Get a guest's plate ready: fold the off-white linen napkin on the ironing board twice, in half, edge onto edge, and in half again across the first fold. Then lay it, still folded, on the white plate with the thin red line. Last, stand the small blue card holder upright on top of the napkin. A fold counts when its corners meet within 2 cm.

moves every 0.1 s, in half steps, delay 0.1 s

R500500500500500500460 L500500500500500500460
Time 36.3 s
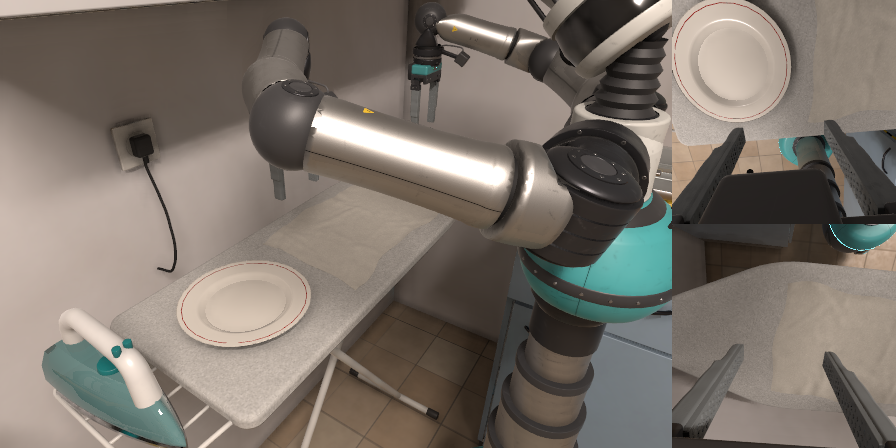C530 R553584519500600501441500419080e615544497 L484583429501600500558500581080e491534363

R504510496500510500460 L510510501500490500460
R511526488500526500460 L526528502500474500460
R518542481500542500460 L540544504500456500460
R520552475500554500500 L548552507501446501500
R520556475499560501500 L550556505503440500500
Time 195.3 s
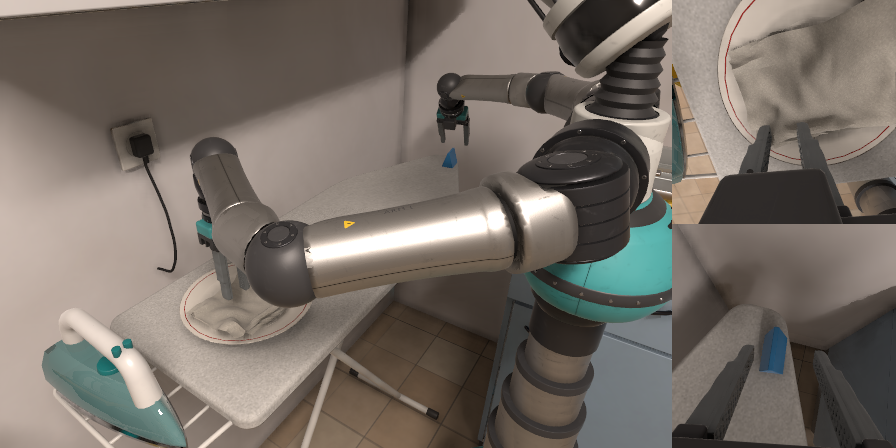C530 R590617582525582551590500456060e616561497 L458621400502600493567504574025e489566345

L527526454476514494500
L523532461474514492500
L513532474481510494500
L507528487490506496500
L504518496
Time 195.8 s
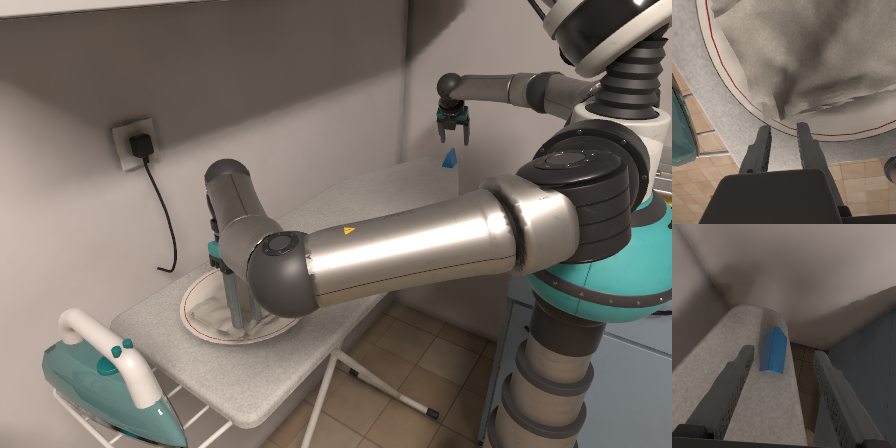C530 R590617582525582551590500456060e616561497 L463629392505597475574513566025e489568346

hold
hold
hold
L499504499
L500512497
L500518497
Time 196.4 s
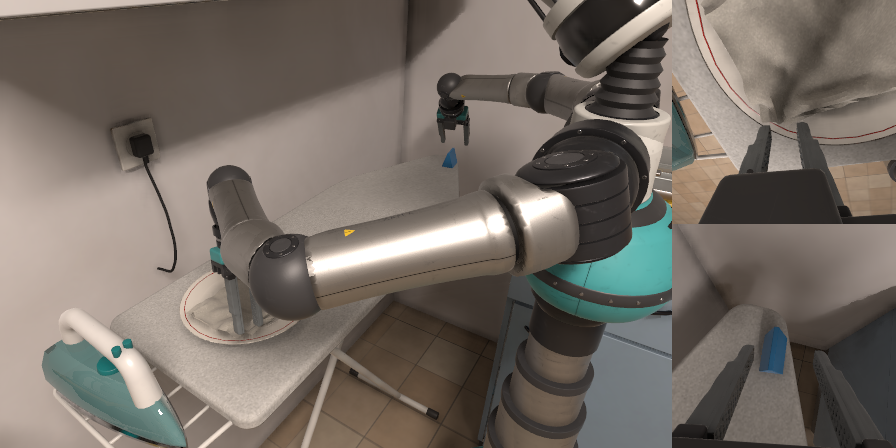C530 R590617582525582551590500456060e616561497 L463631391505597475574513566025e489569346

L499518499
L500516500
L501514501
L501512499
L501510499
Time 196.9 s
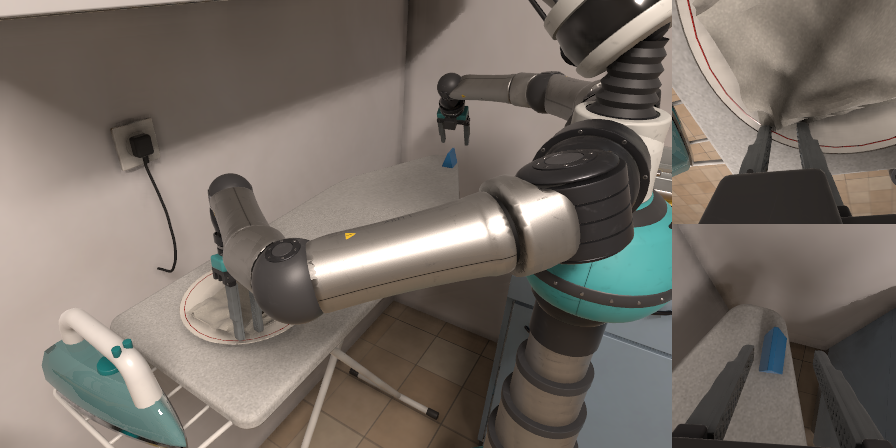C530 R591617582525582551590500456060e616561497 L463633391505597476574513566025e490570346

L501508496
L501508496497500500500
hold
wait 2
L501506496500500497500
L501506496501500496500
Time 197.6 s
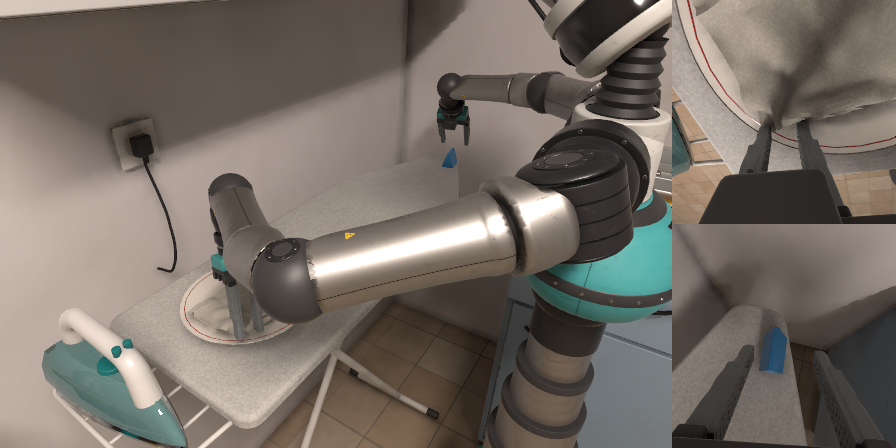C530 R591617582525582551590500456060e616561497 L463633391506597476574512566025e490570346

hold
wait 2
L498504496500500500490
L497504494500500500490
L494504492499500499490
L496504493499500499494
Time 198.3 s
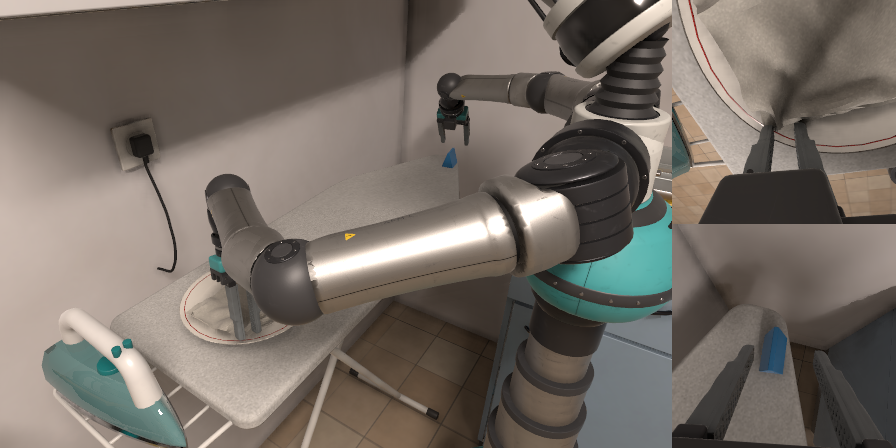C530 R591617582525582551590500456060e616561497 L462633391506597476575511566014e490570346

L497506494
hold
hold
hold
L500486497
L497470497501502499503
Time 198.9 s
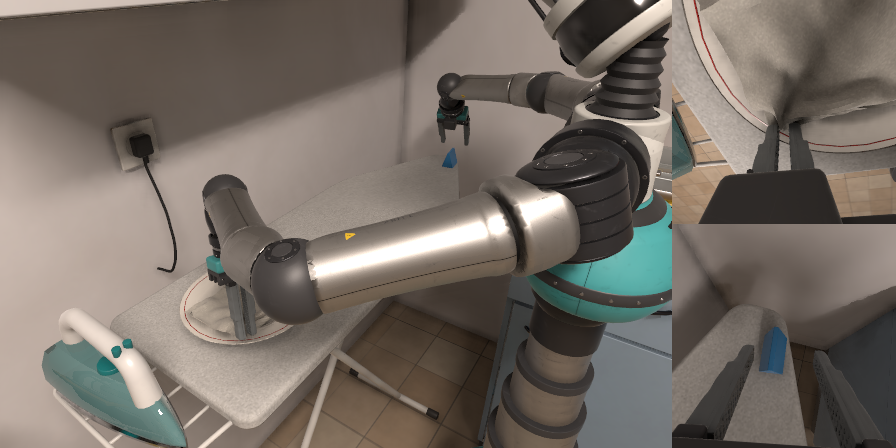C530 R591617582525582551590500456060e616561497 L462633390506597476575511565009e490570346

L493464504504516498500
L492470506504530498500
L490476507506540497500
L488482507506544497500
L486486509506544497500
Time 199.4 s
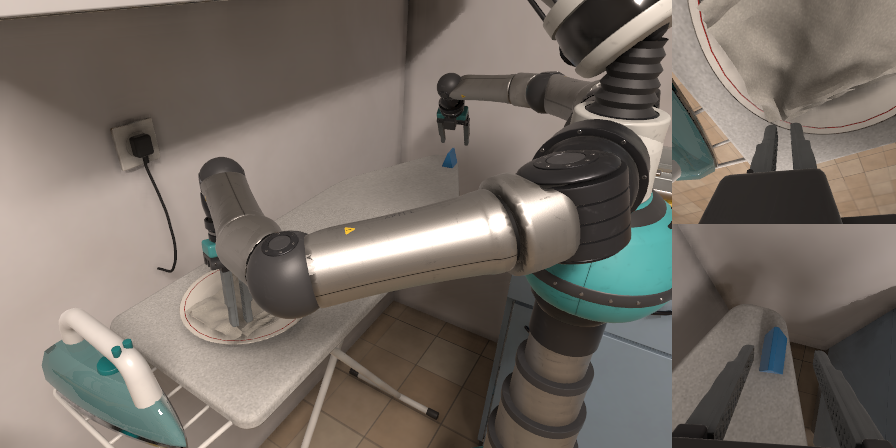C530 R590617582525582551590500456060e616561497 L460625392503598479588507546012e489566345

L485488510506544497500
L483490512507544496500
L482492513507544496500
L481494515506546497500
L479496516506546497500
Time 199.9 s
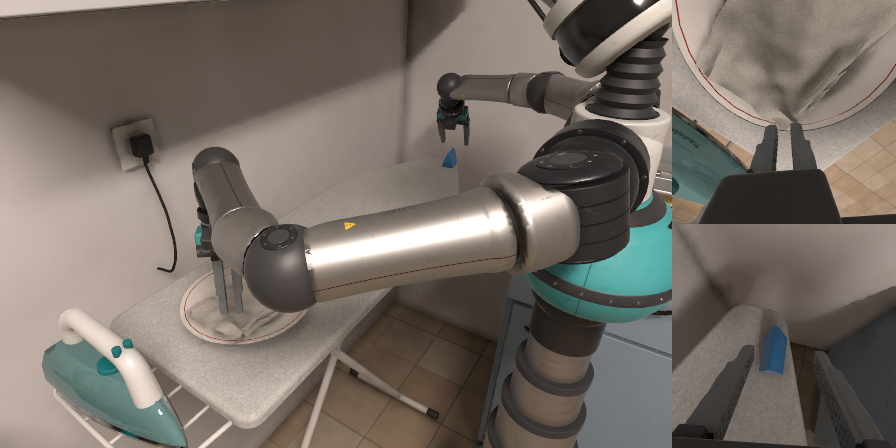C530 R590617582525582551590500456060e616561497 L455622395499599484600502507012e489565345

L478498518506544497500
L475500518507544496500
L474502519508544497500
L474502519507544498500
L475502518504540498500
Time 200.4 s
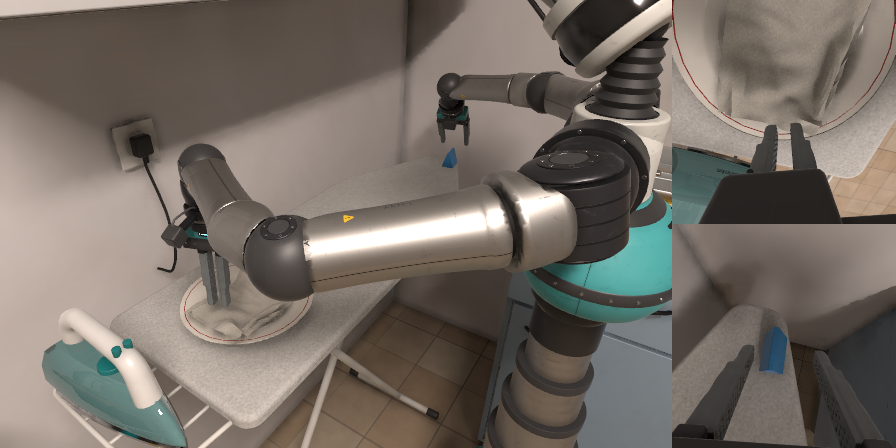C530 R590617582525582551590500456060e616561497 L449622400498600492594500466012e488564349

L479502513504532498500
L489502509504520498500
hold
hold
L483508501492510509539
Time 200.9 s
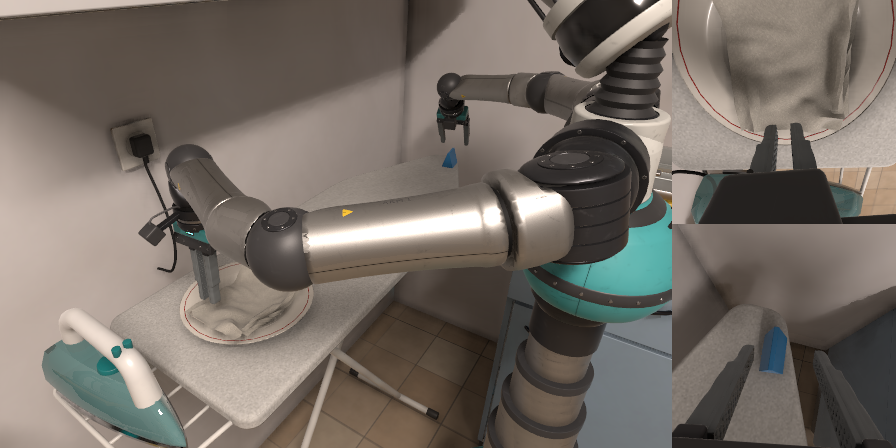C530 R590617582525582551590500456060e616561497 L445622402498600495585500447012e488564352

L467514500485520516500
L469520501484524518500
L475524501485524519500
L483528501488520516500e500506508
L492526500490514510500e502504504
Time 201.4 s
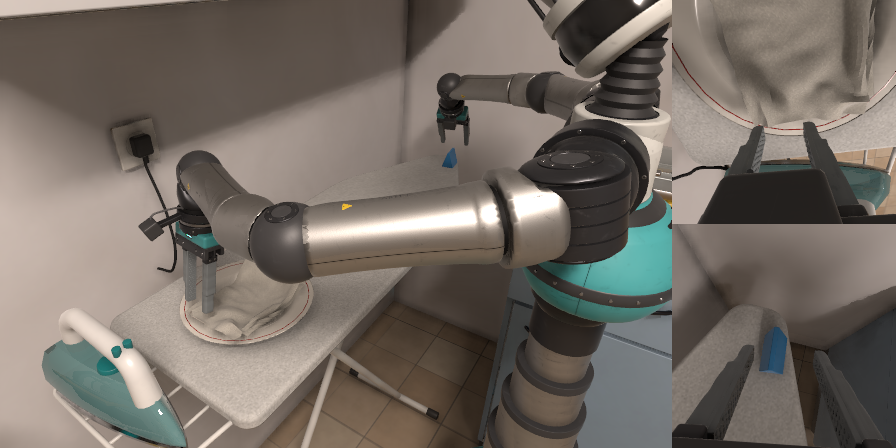C530 R590617582525582551590500456060e616561497 L439627402482597485574503432047e488565357

L496516502495508506500
hold
hold
hold
L500504497
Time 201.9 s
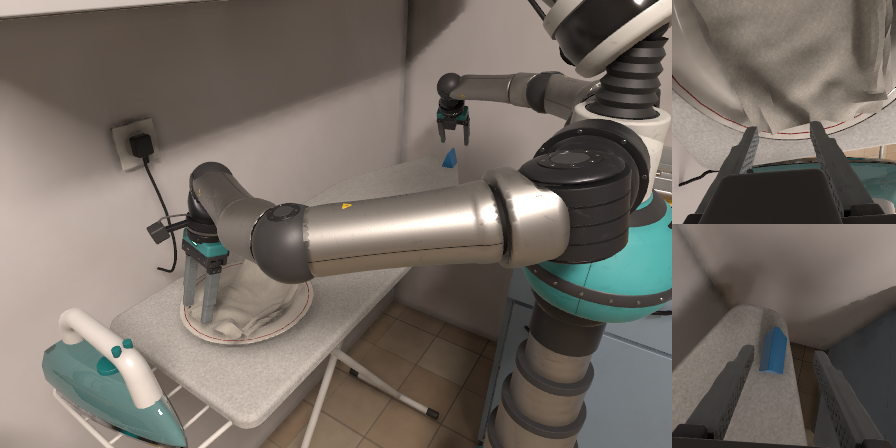C530 R590617582525582551590500456060e616561497 L438630402478596483570503429051e489566357

L498512496
L498516496
L499516499
L500514500
L500512500
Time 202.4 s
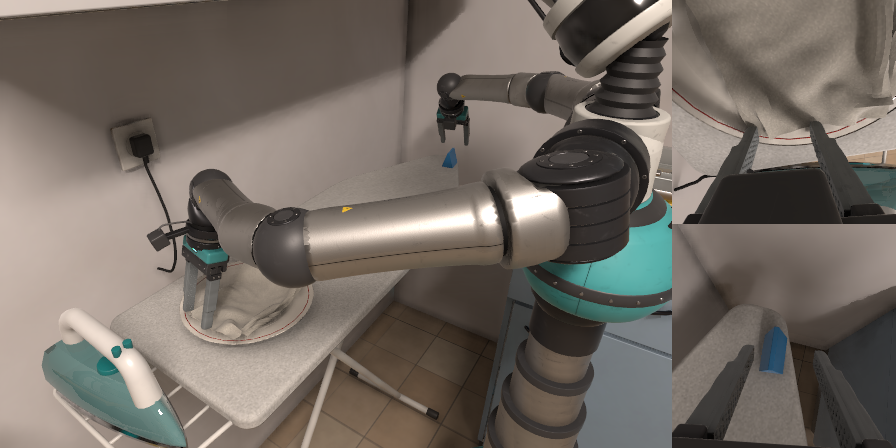C530 R591617582525582551590500456060e616561497 L438633402478596483570504429051e489567357

hold
L500510497
L500508497
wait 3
L499508499499500499500
hold
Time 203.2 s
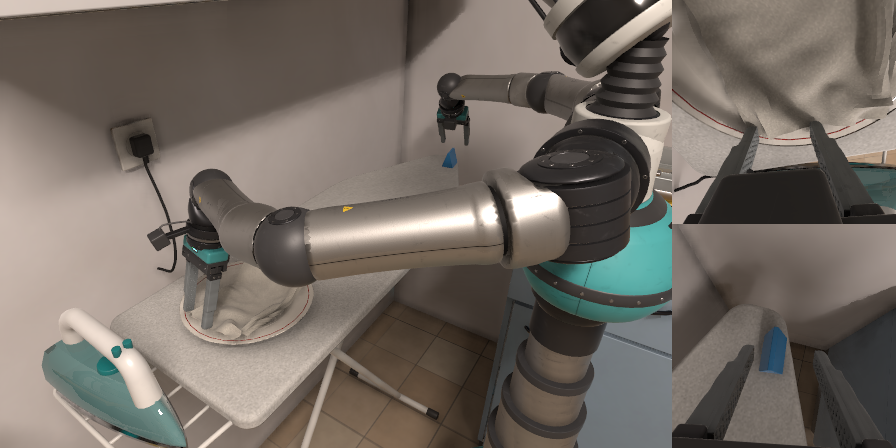C530 R591617582525582551590500456060e616561497 L438633402478596482570503429051e489567358

L501506499
hold
hold
hold
L500506497499500499500
hold
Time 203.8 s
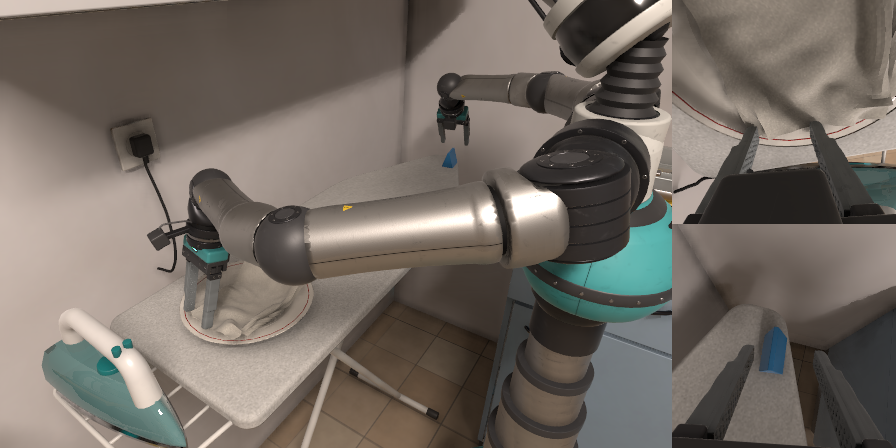C530 R591617582525582551590500456060e616561497 L438633402479596482570502429051e489567358

hold
L500506497
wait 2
L499506499499500499490
L497506500499500499490
L496506502499500499490
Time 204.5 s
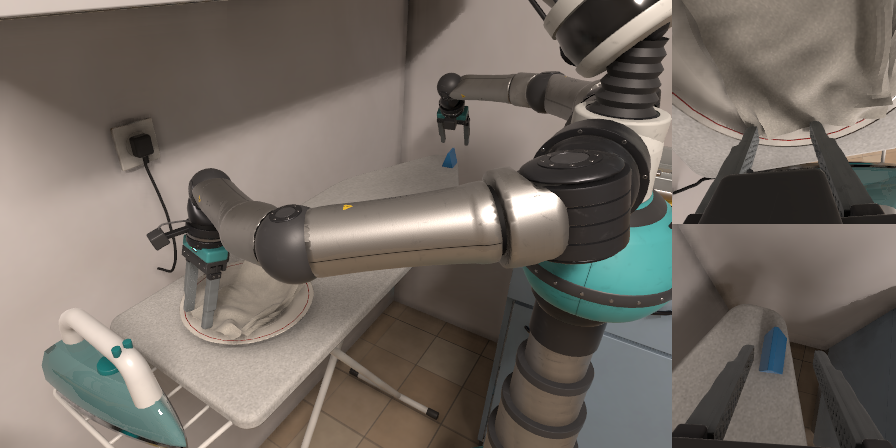C530 R591617582525582551590500456060e616561497 L438633402479596481570501429046e489567359

L497506500499500499503
hold
hold
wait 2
L499506499501498501500
L499502499506498505500
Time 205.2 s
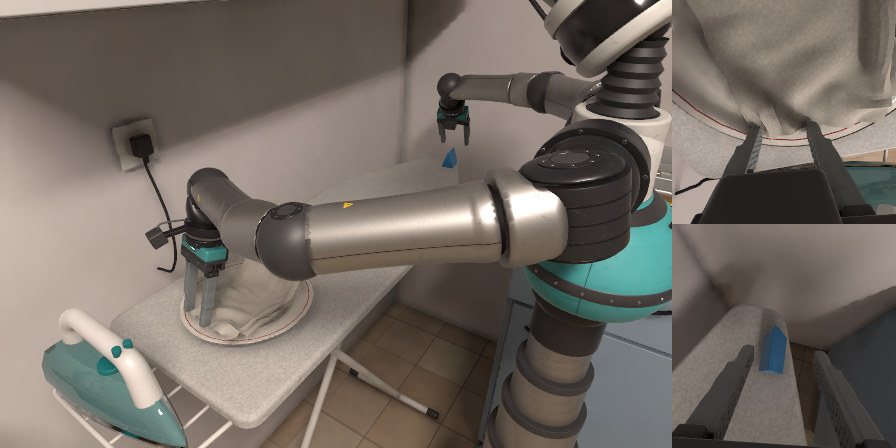C530 R591617582525582551590500456060e616561497 L437633403479596481570501428045e489567360

L500502497507500507500
L500502497507500507500
L500502497506500505500
hold
L499506499
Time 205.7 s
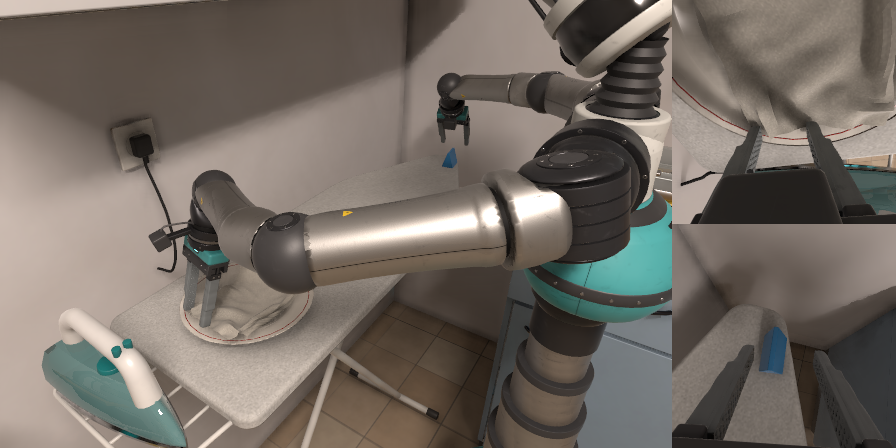C530 R591617582525582551590500456060e616561497 L437633403474596487570509429045e489567354

hold
hold
L500504497503500503500
L500500497507500507500
L500494497509500508500
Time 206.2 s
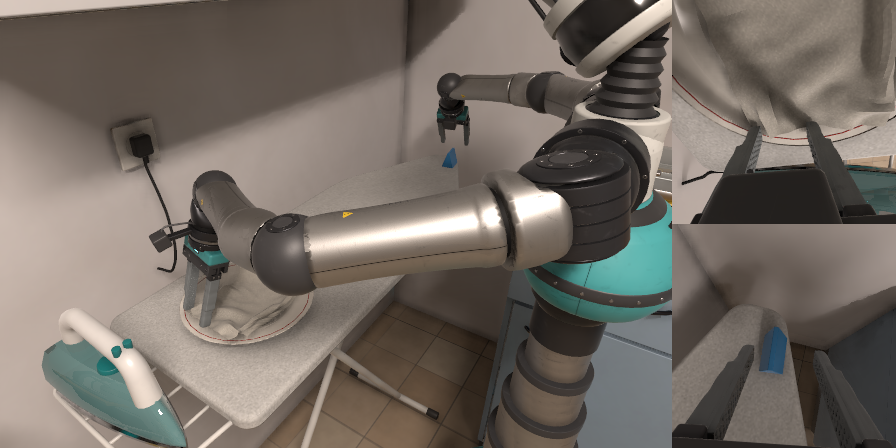C530 R590617582525582551590500456060e616561497 L437633402472595489569512429045e489567352

L501484499509498508500
L507472501506496503500
L513464501504494493500
L518466501504488484500
L520472499505484477500
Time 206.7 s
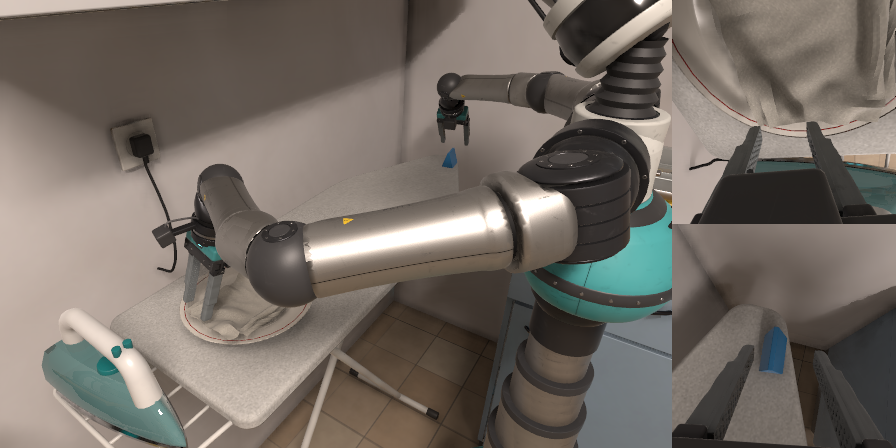C530 R590617582525582551590500456060e616561497 L439626402473596493572515433045e488565348

L523482499506482476500
L523486502506482476500
L518492501504484479500
L514496500502486483500
L508500500503492491500
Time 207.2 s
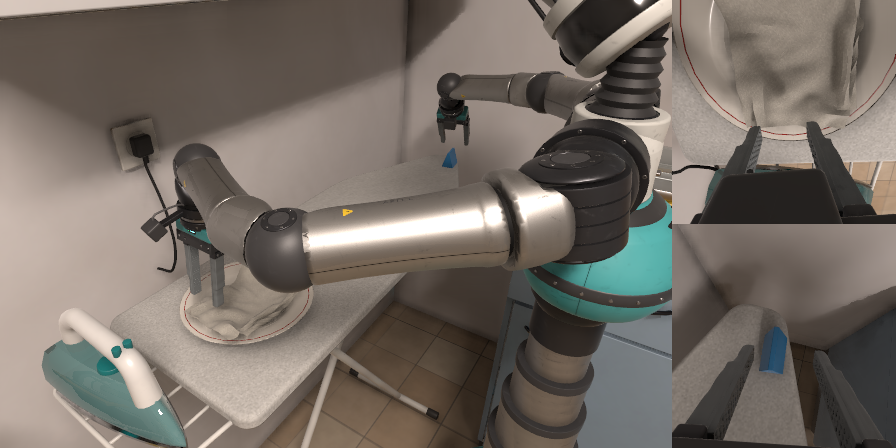C530 R590617582525582551590500456060e616561497 L445622402494600494584502445045e488564352

L503500500
hold
hold
L479508499492508506495
L460516498485516513500
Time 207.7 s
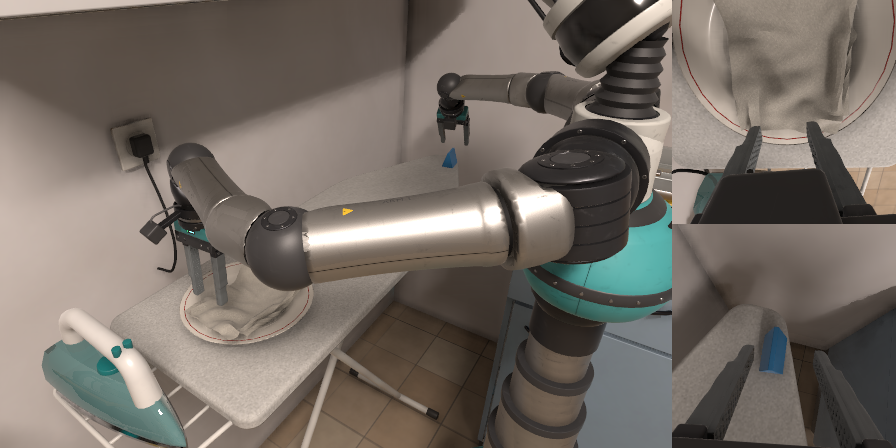C530 R590617582525582551590500456060e616561497 L445622402496600495585500447045e488564353

L458520501484522518500
L466524501484522518500
L476528499486518515500
L486530500492512512500
L494520500496506507500
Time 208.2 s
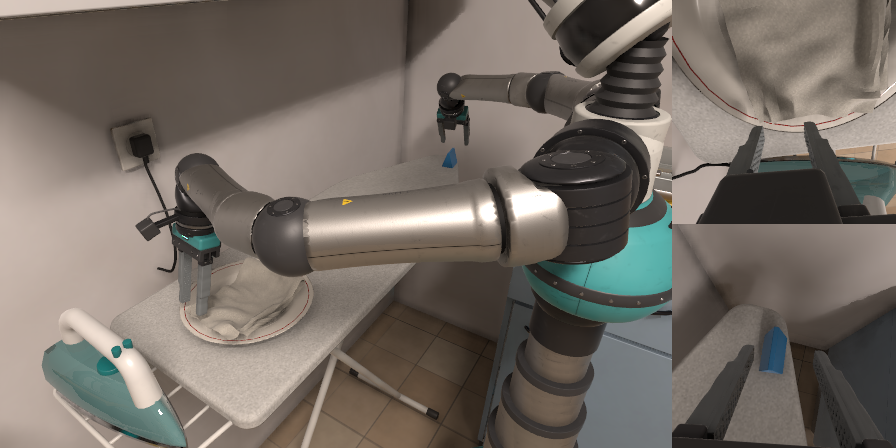C530 R590617582525582551590500456060e616561497 L436629402481597483574503433040e489566359

hold
hold
hold
hold
L499506499
L499514499
